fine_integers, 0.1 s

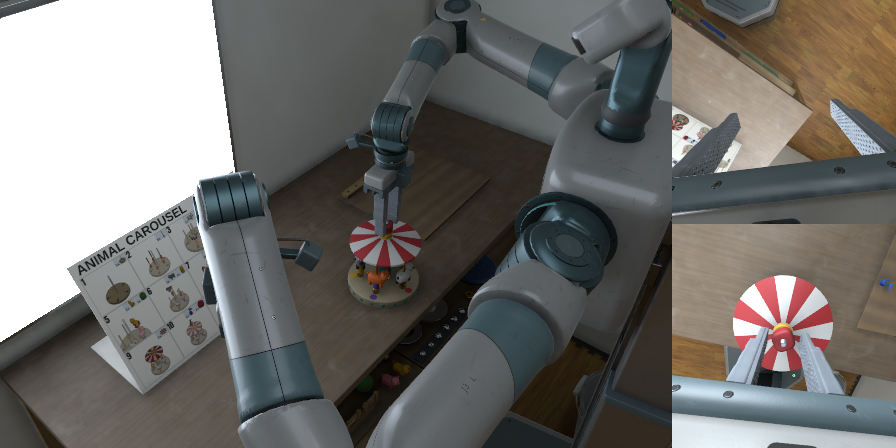R 459 -95 946, 0 0 -100, -8 -100 0, 44. L 384 481 1153, 0 0 -100, -55 83 0, 128. Base. Camera 19 877 1818, 39 -67 -63, -86 -50 -1
45915,-9469,94597,31360,-1290,0,4394,38381,48145,115345,-9046,30064,-18,12800,0,0,0

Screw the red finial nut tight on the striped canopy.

45939,-9430,94653,30361,7933,-6,4394,38410,48132,115372,-9045,30064,-12,12800,20,-4,-3
